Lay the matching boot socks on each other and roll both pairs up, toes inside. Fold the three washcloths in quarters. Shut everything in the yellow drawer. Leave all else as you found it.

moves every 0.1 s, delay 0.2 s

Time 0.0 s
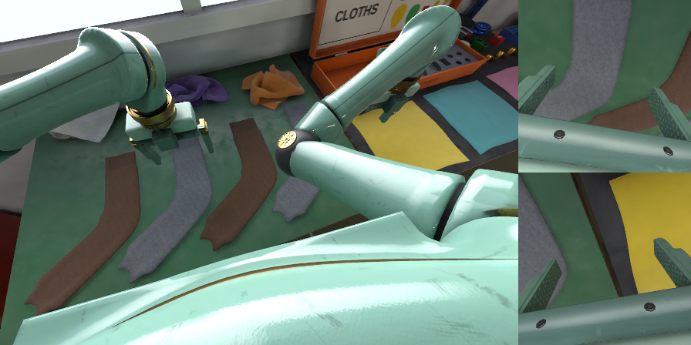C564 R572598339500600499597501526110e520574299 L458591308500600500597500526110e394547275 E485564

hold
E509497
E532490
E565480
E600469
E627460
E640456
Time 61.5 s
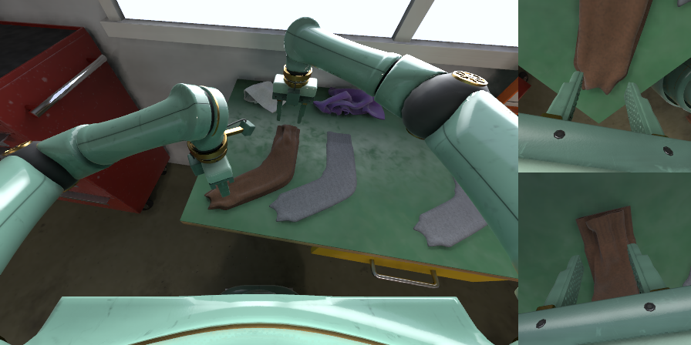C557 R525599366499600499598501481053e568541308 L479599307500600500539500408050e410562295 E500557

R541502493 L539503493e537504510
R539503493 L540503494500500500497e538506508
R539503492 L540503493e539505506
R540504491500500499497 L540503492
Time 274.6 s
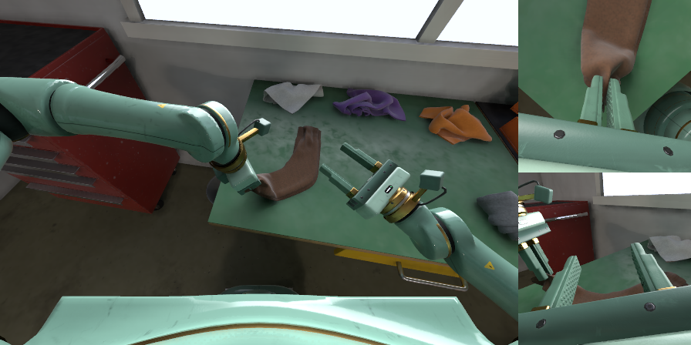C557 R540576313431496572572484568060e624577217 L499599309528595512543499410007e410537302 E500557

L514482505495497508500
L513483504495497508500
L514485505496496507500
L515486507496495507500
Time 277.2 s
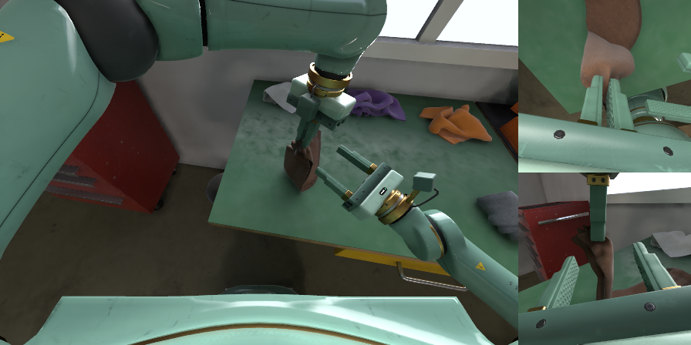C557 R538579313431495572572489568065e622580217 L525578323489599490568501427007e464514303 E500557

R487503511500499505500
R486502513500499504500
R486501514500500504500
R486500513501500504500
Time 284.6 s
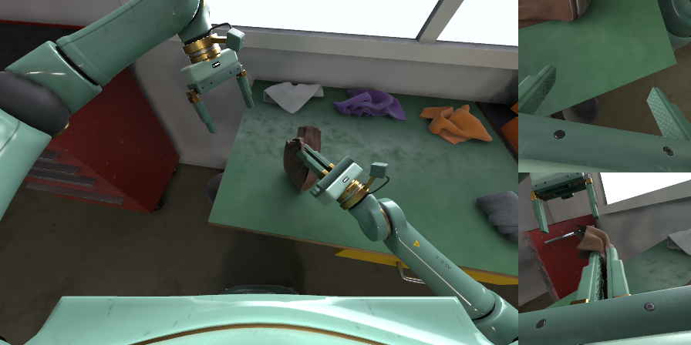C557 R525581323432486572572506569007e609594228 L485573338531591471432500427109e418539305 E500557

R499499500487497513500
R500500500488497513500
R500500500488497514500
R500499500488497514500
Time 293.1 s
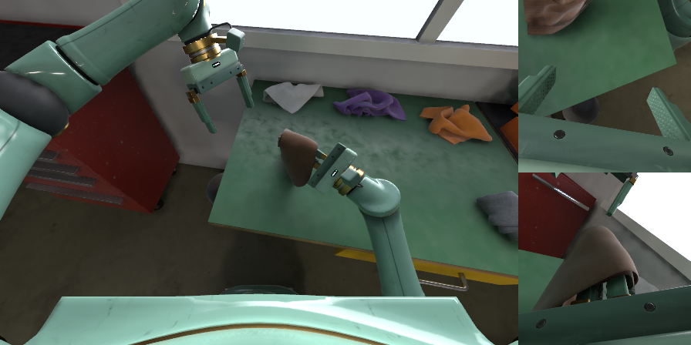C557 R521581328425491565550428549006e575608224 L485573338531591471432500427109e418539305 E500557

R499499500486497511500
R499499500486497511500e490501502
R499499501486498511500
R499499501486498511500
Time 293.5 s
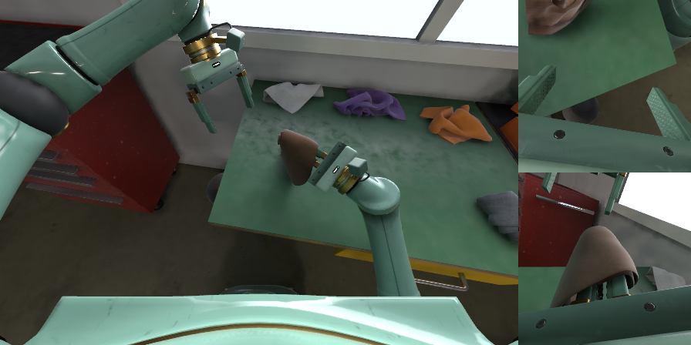C557 R521582328424492564558449563006e572609225 L485573338531591471432500427109e418539305 E500557

R499499500486498512500
R499499500486498512500
R499499500486498511500
R499499500486498511500
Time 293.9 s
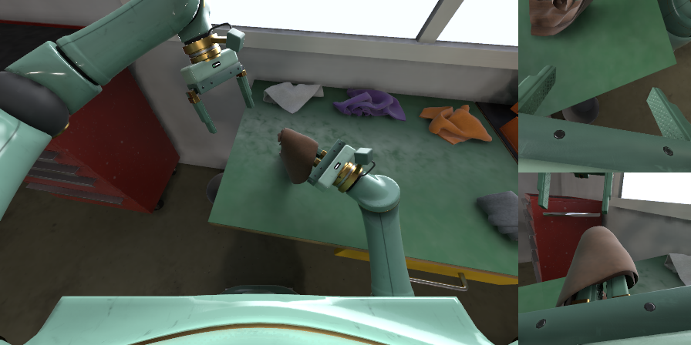C557 R521581329423492563563473573006e568609225 L485573338531591471432500427109e418539305 E500557

R499500500486498511500
R499500500486497511500
R499499501486498511500
R499499501486498511500
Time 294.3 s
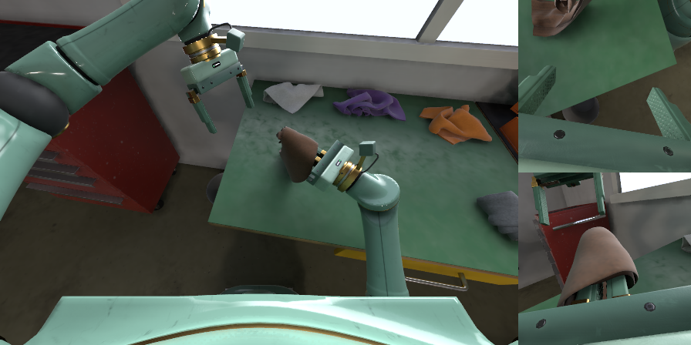C557 R520581329422493562563500578006e565610226 L485573338531591471432500427109e418539305 E500557

R499499501486498511490
R499500500486498511500
R499500500486498510500
R499500500487498510500
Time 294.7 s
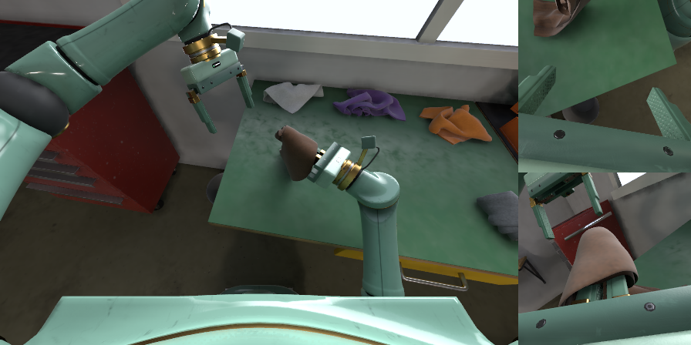C557 R520581329421493561558526577005e562610227 L485573338531591471432500427109e418539305 E500557

R499499500491499506500
hold
hold
hold
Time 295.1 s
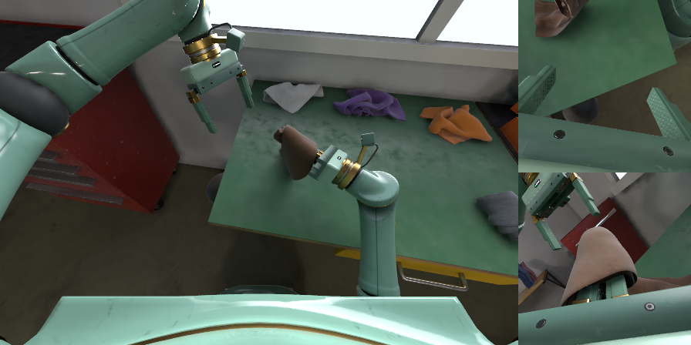C557 R519581330421494561552546572005e560610228 L485573338531591471432500427109e418539305 E500557

R501500500500500501500
hold
hold
hold
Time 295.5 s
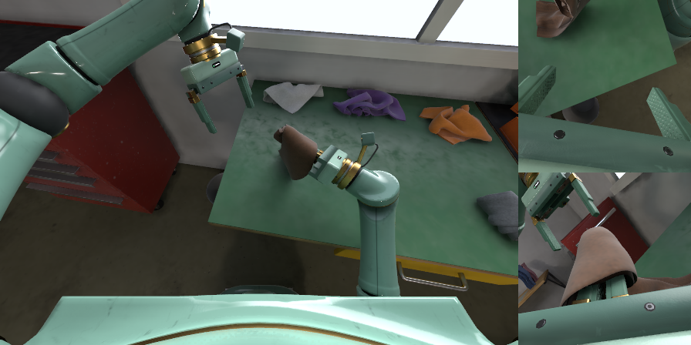C557 R519581330421494561551547572005e560610228 L485573338531591471432500427109e418539305 E500557

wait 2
Re519500500
Re540499501
R500499499e551496503
Re552492505
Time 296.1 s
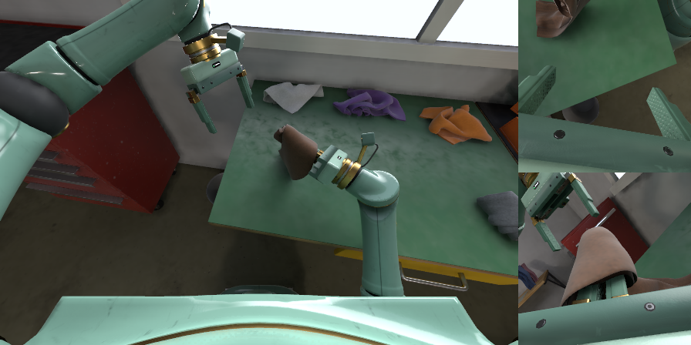C557 R519581330421494561551547572005e562610228 L485573338531591471432500427109e418539305 E500557

Re552488508
Re550485511
Re548481514
Re546478517
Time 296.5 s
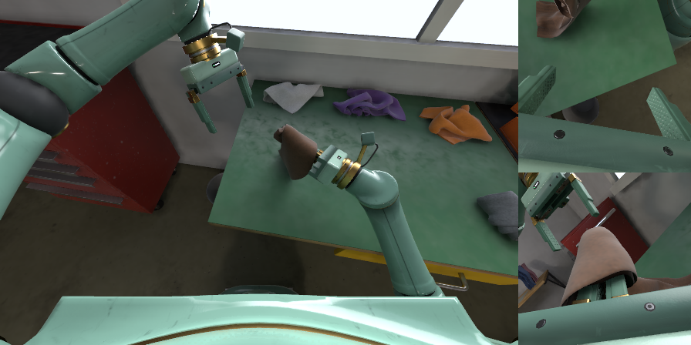C557 R519581330421494561551547572005e584607230 L485573338531591471432500427109e418539305 E500557

Re542476519
Re539474521
Re535471523
Re530471523
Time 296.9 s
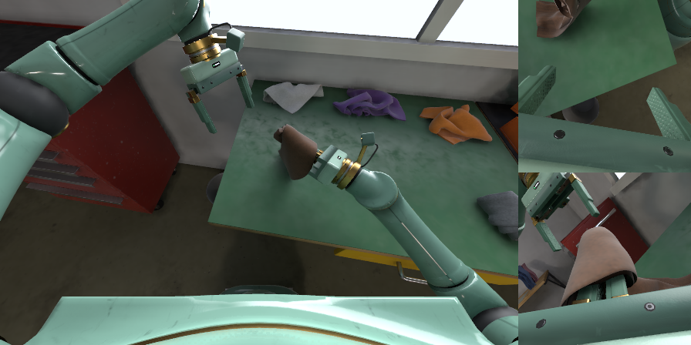C557 R519581330421494561551547572005e603598237 L485573338531591471432500427109e418539305 E500557

R500500499495499504500e520479517
R500500499489498510500
R500499500486498512500e501498502
R499499499485498512500
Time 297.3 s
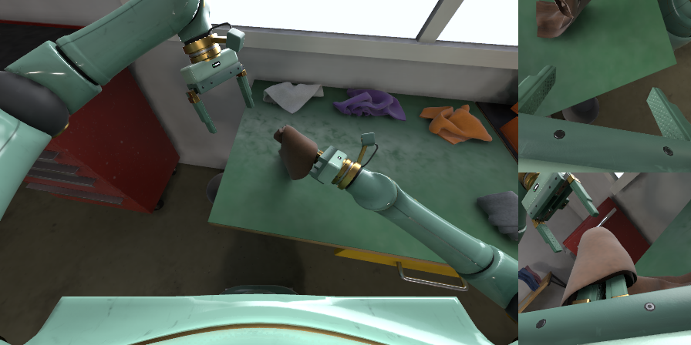C557 R519581330421494561549552570005e615587245 L485573338531591471432500427109e418539305 E500557

R499500500485498512500
R499500500484499513500
R500500500484499512500
R500501500484498512500
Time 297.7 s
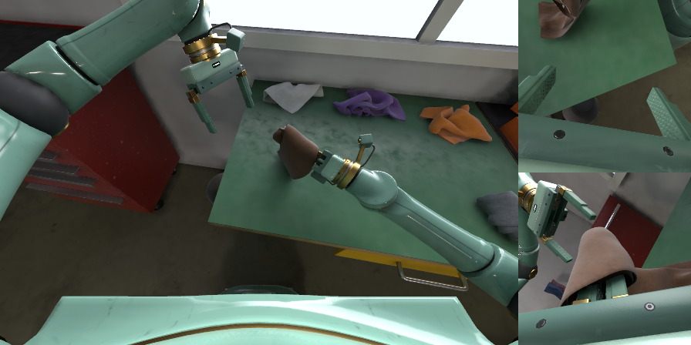C557 R519582330420493560536574557005e616586246 L485573338531591471432500427109e418539305 E500557

R500502499484498512500
R500502499484499512500
R500502500484499511500
R500503500484499512500
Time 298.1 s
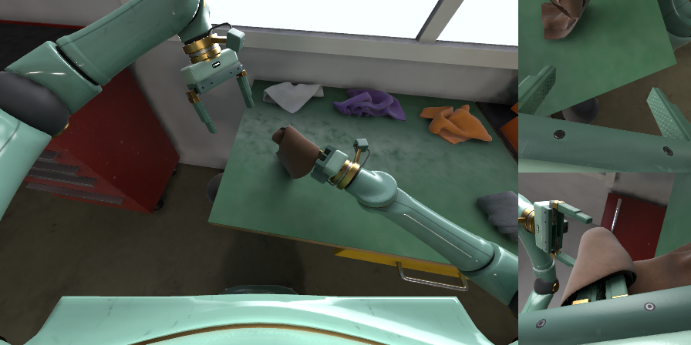C557 R519582330420493560520590537005e616586247 L485573338531591471432500427109e418539305 E500557

R500503500484499512500
R500503499484499512500
R500503499483498511500
R500503499484498511500
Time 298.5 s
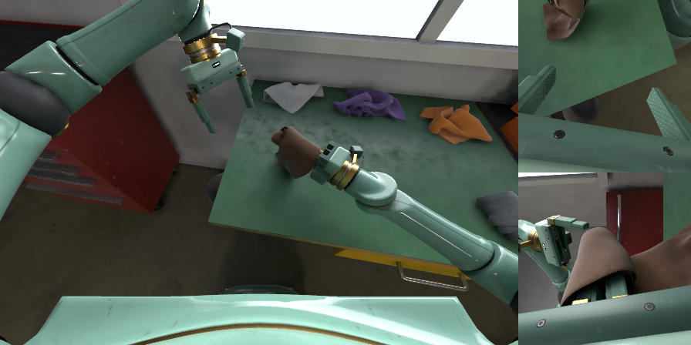C557 R519583330421494560504599515005e616586247 L485573338531591471432500427109e418539305 E500557

R500502500484499512500
R499502499484499512500
R499501500484499511500
R500501500484499511500
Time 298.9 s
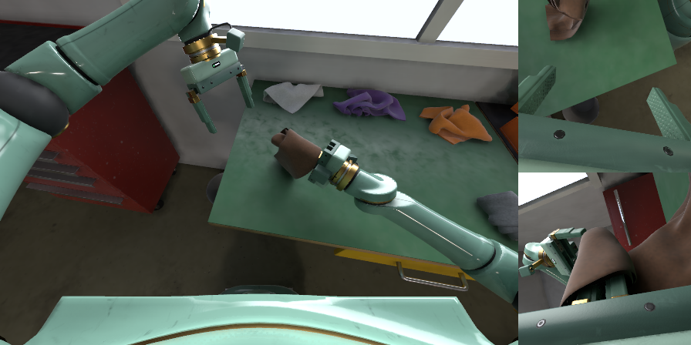C557 R519585330420495560489599494005e617585248 L485573338531591471432500427109e418539305 E500557

R500502500484500512500
R500503500483500512500
R500503500484499512500
R500502500484499511500
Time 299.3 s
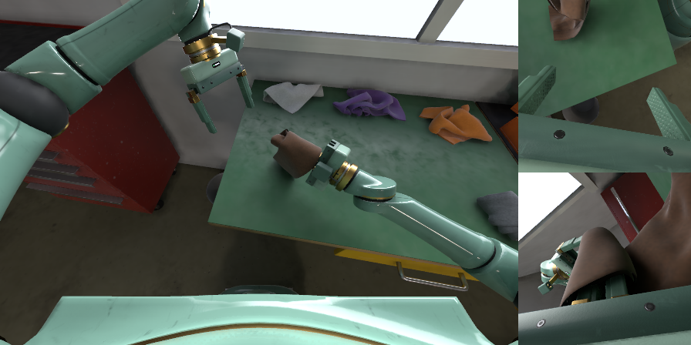C557 R519586330420496560471590468005e617584248 L485573338531591471432500427109e418539305 E500557

R500502499484499511500
R499503499484500511500
R500503500484500512500
R500502500484500512500
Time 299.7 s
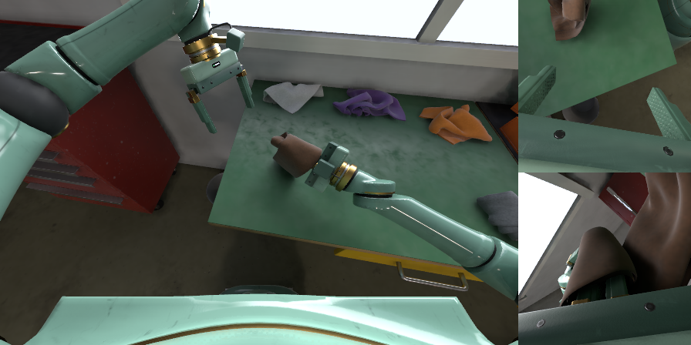C557 R519587330420497560458574448005e618584249 L485573338531591471432500427109e418539305 E500557

R500502500483499512500
R500503499484499511500
R500502500484500511500
R500501500484500512500
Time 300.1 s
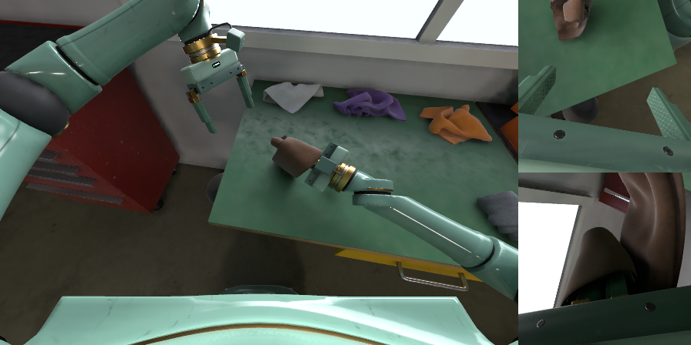C557 R519588331420498560447551432005e617584249 L485573338531591471432500427109e418539305 E500557

R500500499484500512500
R500499499484500512500
R500499499484500512500
R500499500484500512500e504496504
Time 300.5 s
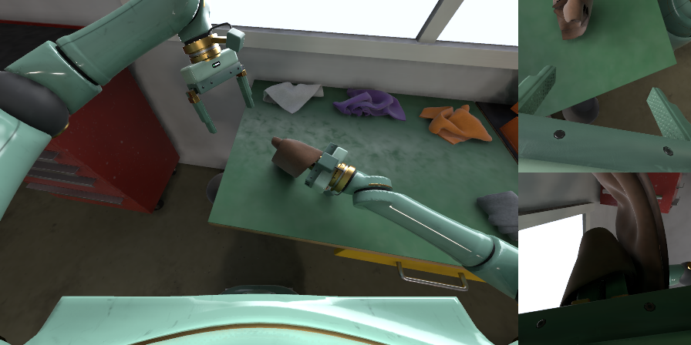C557 R519589331420499561441525423005e618583250 L485573338531591471432500427109e418539305 E500557

R500500500485500512500
R500500501484500512500
R499500500483500512500
R499499500484500512500
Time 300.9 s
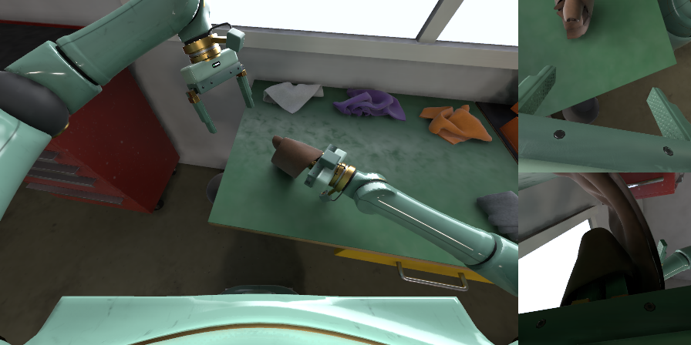C557 R519589331421499561439497421005e618582251 L485573338531591471432500427109e418539305 E500557

R499499499484500513500e505492507
R500499500484500512500e508485513
R500500500484500512500e508483514
R500499500484499512500e507484514
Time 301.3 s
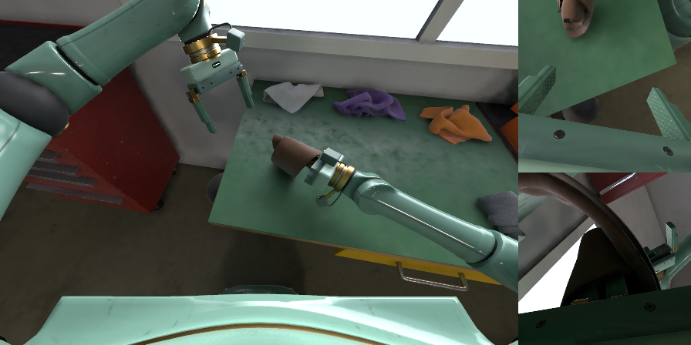C557 R519589331421499561443468425005e619581252 L485573338531591471432500427109e418539305 E500557

R501499500487499510500
R500499500490500507500e504491507
R498499499492500506500e504485514
R499499498493500505500e506471525
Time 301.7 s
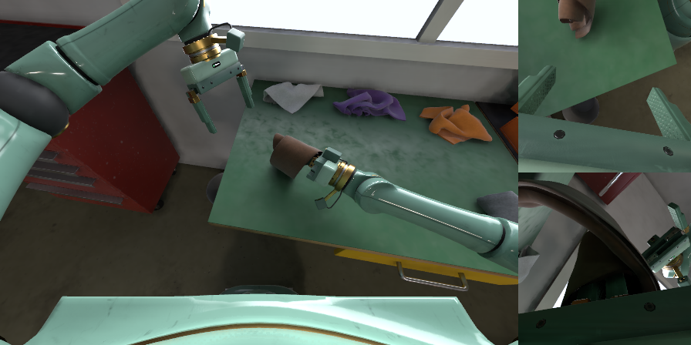C557 R519589331420500560450445434005e622575257 L485573338531591471432500427109e418539304 E500557

R501500500
hold
R501500499e499506494
R498498499e497513490
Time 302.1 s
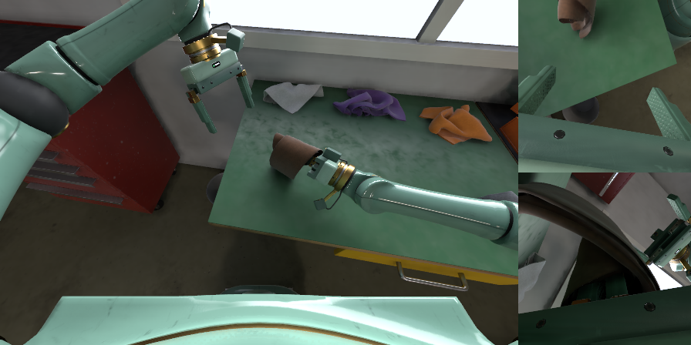C557 R519589331420500561453437438005e623567264 L485574338531591471432500427109e418539304 E500557

R489497497498498502500e488533480
R492497498497499503500e478551463
R506501500496501503500e478548455
R511502501496502503500e488524471
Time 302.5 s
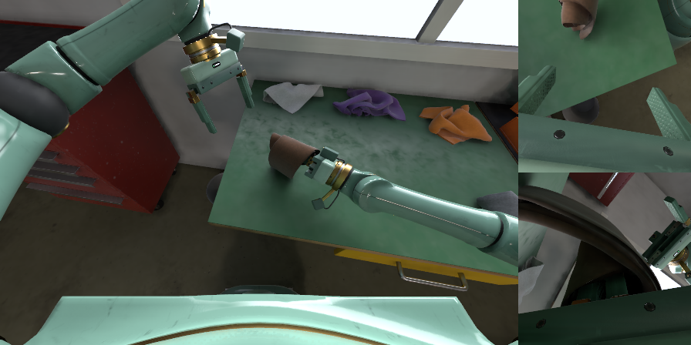C557 R516589330419500559455435439005e621573260 L485573338531591471432500427109e418539305 E500557

R506501501496502503500
R501499501496501503500
R500499500496500503500
R500499500496500504500
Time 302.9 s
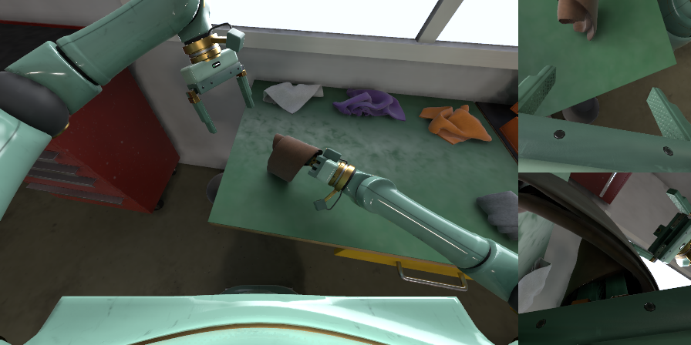C557 R519590331421500561456430443005e616585248 L485574338531591471432500427109e418539305 E500557

R500499500492500506500
R500500500487500509500
R500500500484500511500
R500500499484500512500
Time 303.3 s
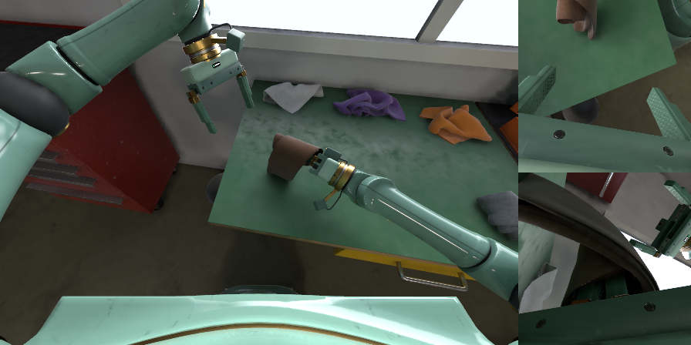C557 R519589331421500561462422450005e616585249 L485574338531591471432500427109e418539305 E500557

R500499499484500512500
R500499500484500512500
R500499500484500512500
R500499500485500512500
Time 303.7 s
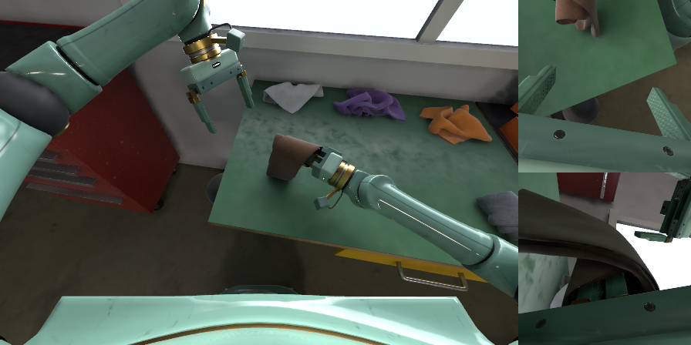C557 R519589331420501560477407471005e618583250 L485574338531591471432500427109e418539305 E500557

R499499500485500512500
R499499500484500512500
R499500500484500512500
R500500500485500511500
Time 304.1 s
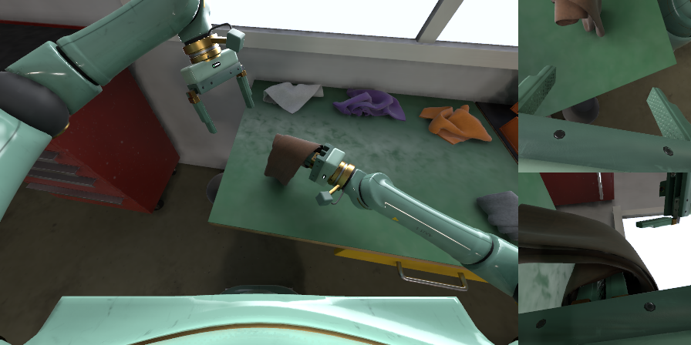C557 R519589331420501560494400493005e617583250 L485574338531591471432500427109e418539305 E500557

R500500499490500507500
R500499499
hold
hold
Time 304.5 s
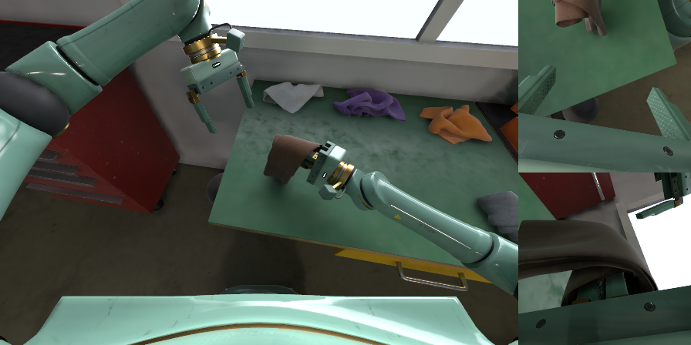C557 R519590331420502560506401511005e618583251 L485574338531591471432500427109e418539305 E500557

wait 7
L503501498503499499500
L506502496507498499500
L509503494511497498500
L512504493513496497500
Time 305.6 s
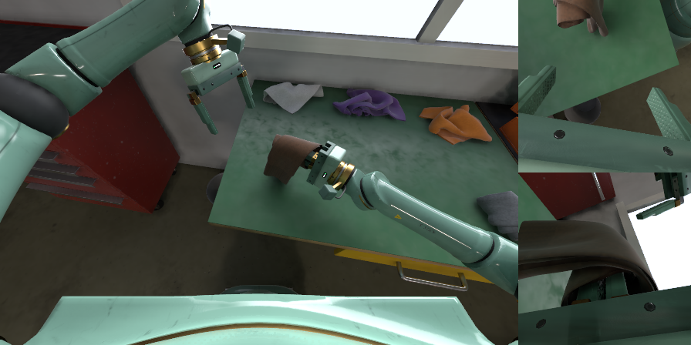C557 R519590331420502560506401511005e618583251 L486574338532591474432503426109e417540304 E500557

L514504492515495497500
L513504492515495497500
L513504492515495497500
L513504492515495496500
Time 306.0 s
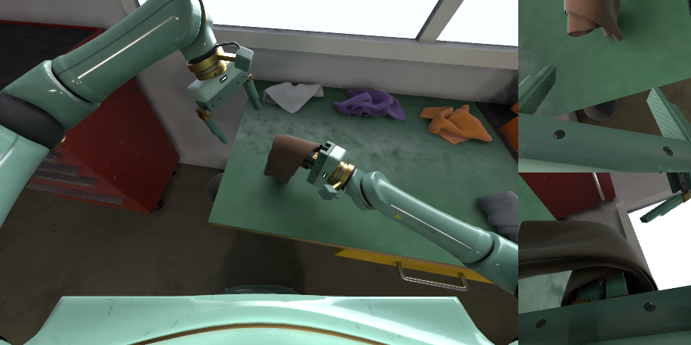C557 R519590331420502560506401511005e618583251 L491576335536593495437520425109e413544302 E500557

L514504491515496496500
L513503491515496497500
L513503492515495497500
L512503492515495497500
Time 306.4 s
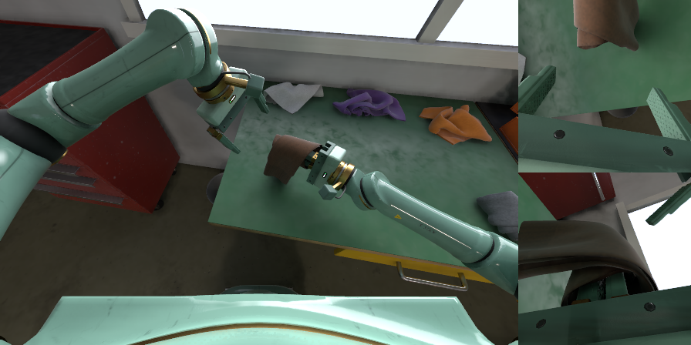C557 R519590331420502560506401511005e618583251 L497578332540590518444539427109e410550300 E500557

L512503491515496497500
L512503491515496497500
L513503492515495496500
L513504494514496497500
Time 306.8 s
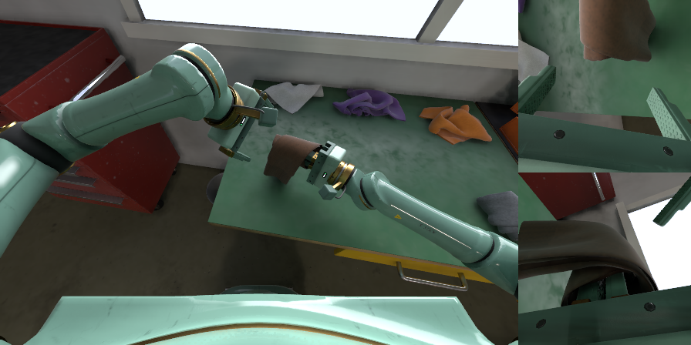C557 R519590331420502560506401511005e618583251 L502579329541582539451556434109e411555299 E500557

L513507499510497498500
L515511504507498498500
L516517509
L516520512501500500497
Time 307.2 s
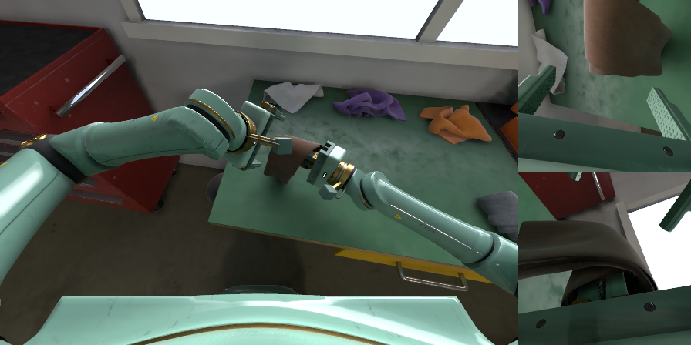C557 R519590331420502560506401511005e618583251 L508581328542572555457569442109e415561298 E500557

L515522515
L515522514
L512518512
L508512508
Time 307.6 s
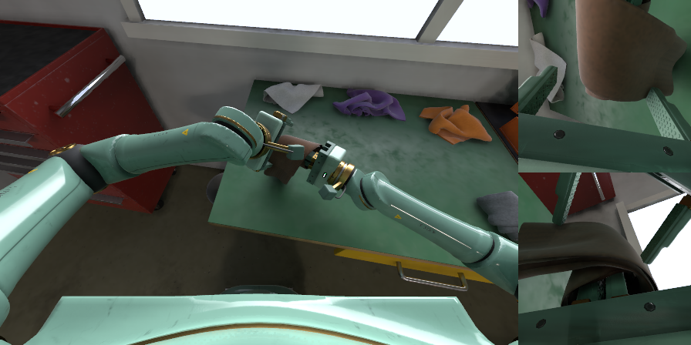C557 R519590331420502560506401511005e618583251 L514590333542571557457570443106e420567297 E500557

L504506504
hold
hold
hold
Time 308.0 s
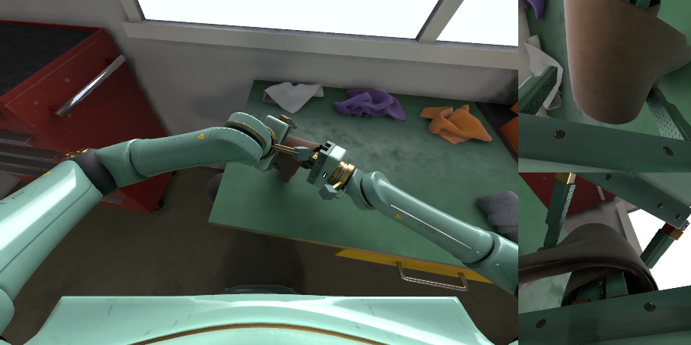C557 R519590331420502560506401511005e618583251 L518595336542571557457570443106e424569297 E500557

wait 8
L500499500500500500493
L500498501
L501498501500499500493
L501498501
L501498501501500500493
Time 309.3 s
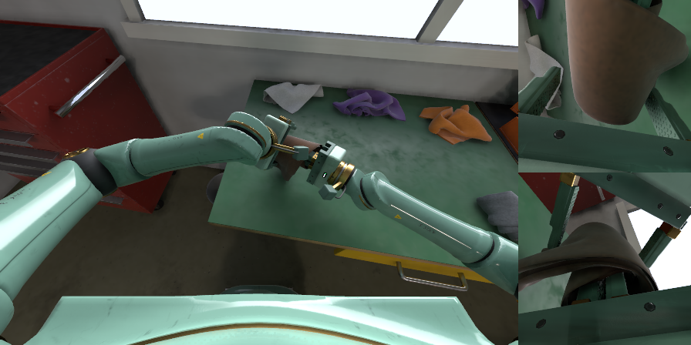C557 R519590331420502560506401511005e618583251 L518594336542571557457570443099e424569297 E500557

L500497501
L500498500500500499493
L500498500
L500499500500499500493
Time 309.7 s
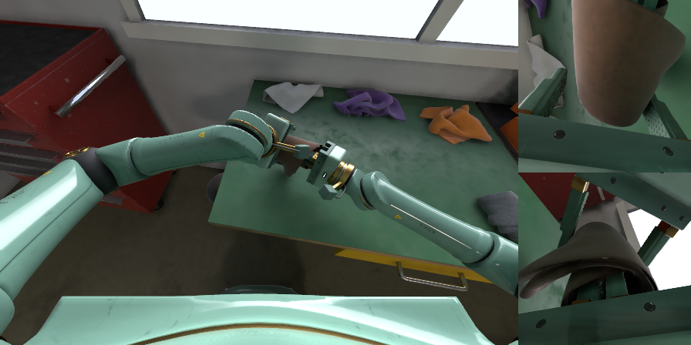C557 R519590331420502560506401511005e618583251 L518594337542571557457571444085e424569297 E500557

hold
L500499499500500500493
hold
L500499500500500500493
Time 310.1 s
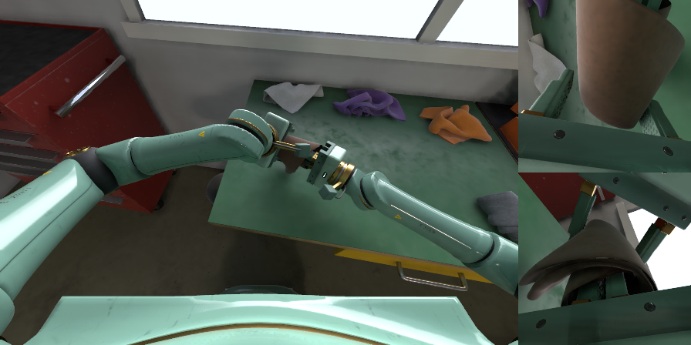C557 R519590331420502560506401511005e618583251 L518593337541571557458571443071e425569297 E500557

hold
L500499499500500500493
L500499499
L500499500500500500493
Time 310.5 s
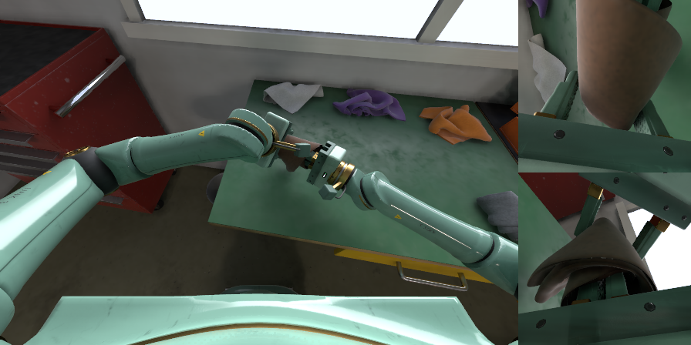C557 R519589331420502560506401511005e618583251 L518593337541571557458571443057e425569297 E500557

hold
L501499500500500500493
hold
L501498499500500499493
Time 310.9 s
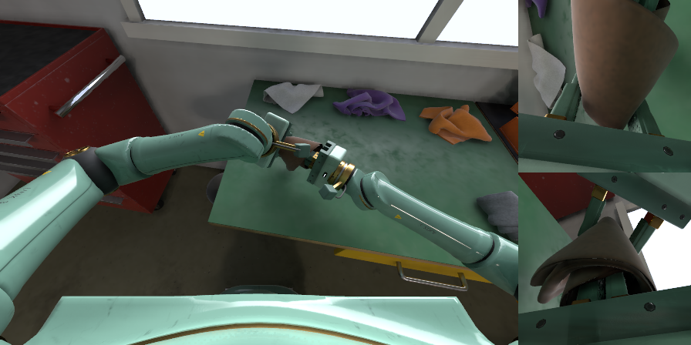C557 R519589331420501560506401511005e618583251 L518593337541571557458571443045e424569297 E500557

hold
L501498500500500500493
hold
L502498499500500499493
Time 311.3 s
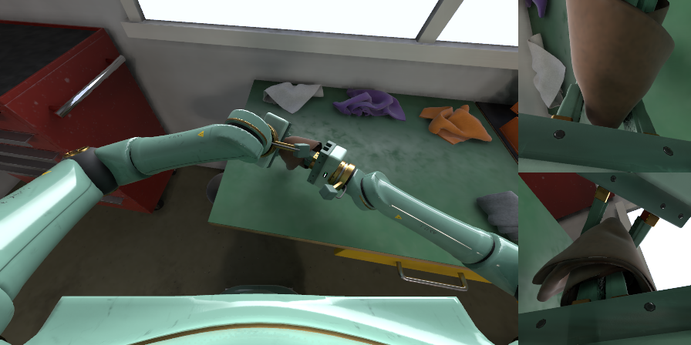C557 R519589331420501560506401511005e618583251 L518593337541571557458571443038e424569297 E500557

hold
hold
hold
L502498499500500500493
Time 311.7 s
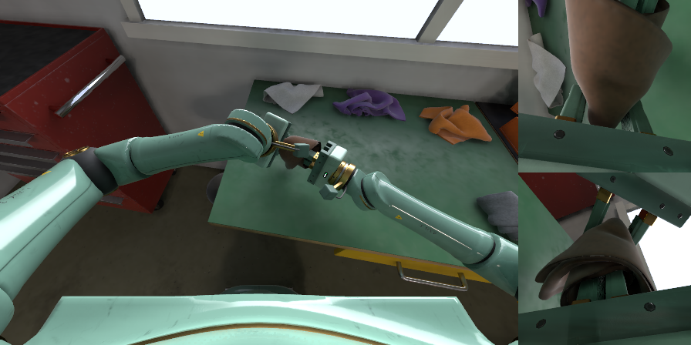C557 R519589331420501560506401511005e618583251 L517593337541571557458571443033e424569297 E500557

hold
hold
hold
L502498499500500499493
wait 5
R499500499503499498515
R499500498506499495507
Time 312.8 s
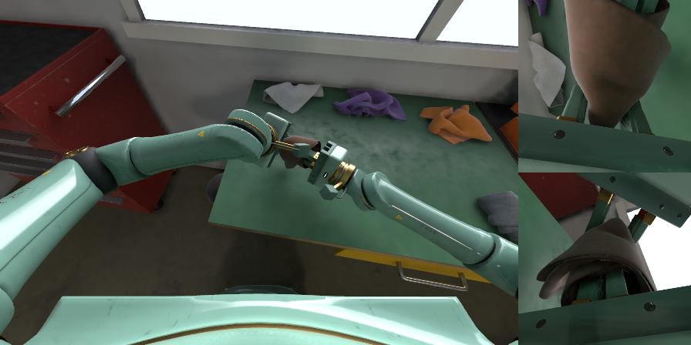C557 R519589331420501560506401511005e618583251 L517593337541571558458571443031e424569297 E500557

R499500498508500493500 L503499498500501499493
R499500499508500493500 L502499498
R499500499509499494500 L502499498500500500493
R500500499509499494500
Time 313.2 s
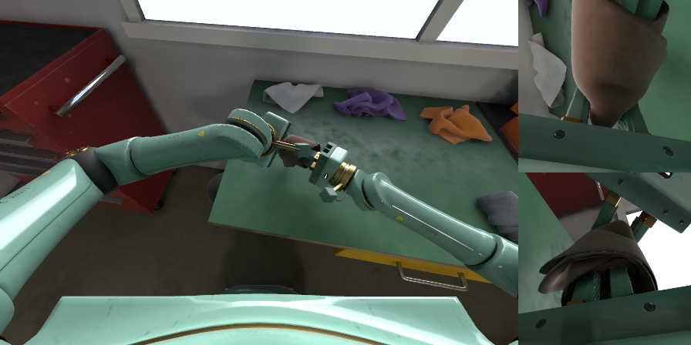C557 R520589331420502560501400504012e618583250 L518593338541570558458571444023e424569297 E500557

R500500499508500494500 L502499498500500500493
R500500499508500493500
R500500499508500493500
R500500499509500493500
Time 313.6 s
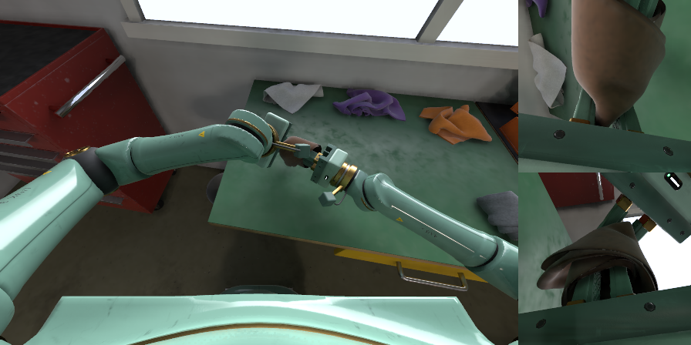C557 R520589330420501560492401492012e618583249 L518593337541571558457571444016e424569297 E500557

R500500499509499494500 L501498499499500499493
R500500499508499494500
R500500499505500496500
R501500498 L500499500500500500500
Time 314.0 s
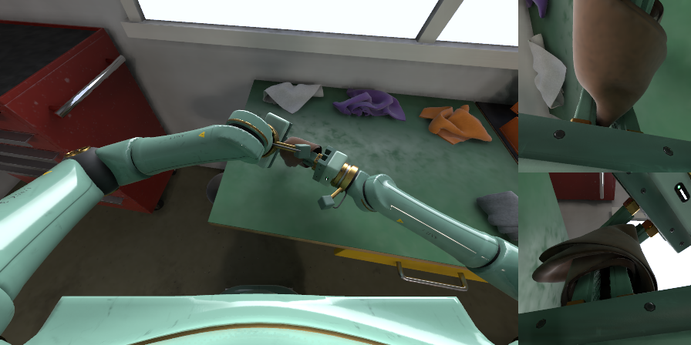C557 R520589330420501560483404480012e618583249 L518593337541571558458571443015e425569297 E500557

R501500498 L500499499500500500494
R501500498
R501500499
L500499500
